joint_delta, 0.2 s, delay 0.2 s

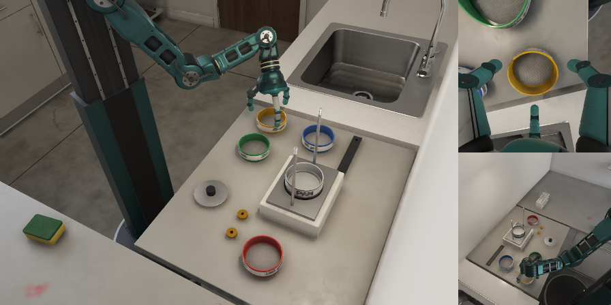R joints -68 25 83 -42 -108 -96, 306 367 64, 0 0 -100, -87 50 0, 121, tips 0 -69 152, 60 35 153, -59 34 153. Torso joints 812. Base. Camera 1045 -403 932, -56 43 -71, 66 75 -7

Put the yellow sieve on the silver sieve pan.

R501494437513553546496t500504500i499499500m501499500 B500500500
